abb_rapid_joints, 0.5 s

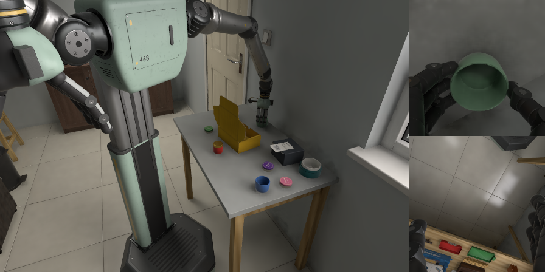R joints -4 132 15 109 -82 42 30, 411 -438 606, 0 0 -100, 0 100 0, 126, tips 0 -75 145, 23 74 147, 0 74 147, -23 74 147. L joints 37 81 -121 59 -7 24 23, 150 746 50, 0 0 -100, -36 93 0, 66, tips 0 45 145, 23 -31 147, 0 -39 147, -23 -31 147. Torso joints 907. Base. Camera 770 -519 788, -56 64 -53, 77 64 -3
T_ROB_R: MoveAbsJ [-4.2,131.7,15.1,109.4,-81.9,41.8,29.9], vmax, fine, tool0;
T_ROB_R: g_MoveTo 126.1;
T_ROB_R: Set_thumb [0.0,-75.3,145.1];
T_ROB_R: Set_index [23.0,73.6,146.7];
T_ROB_R: Set_middle [0.0,73.6,146.7];
T_ROB_R: Set_ring [-23.0,73.6,146.7];
T_ROB_L: MoveAbsJ [37.4,80.8,-120.9,58.7,-7.5,23.7,22.6], vmax, fine, tool0;
T_ROB_L: g_MoveTo 66.0;
T_ROB_L: Set_thumb [0.0,44.8,145.1];
T_ROB_L: Set_index [23.0,-31.4,147.0];
T_ROB_L: Set_middle [0.0,-38.9,146.6];
T_ROB_L: Set_ring [-23.0,-31.3,146.6];
Set_torso [906.9];
Set_base [0.0,0.0,0.0];

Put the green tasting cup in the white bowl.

T_ROB_R: MoveAbsJ [-4.1,131.6,15.0,109.5,-82.0,41.8,29.8], vmax, fine, tool0;
T_ROB_L: MoveAbsJ [41.1,85.1,-119.9,63.2,-12.3,22.5,18.6], vmax, fine, tool0;
T_ROB_L: g_MoveTo 51.4;
T_ROB_L: Set_thumb [0.0,23.8,142.1];
T_ROB_L: Set_index [23.0,-19.5,143.9];
T_ROB_L: Set_middle [0.0,-28.3,145.6];
T_ROB_L: Set_ring [-23.0,-19.7,144.5];
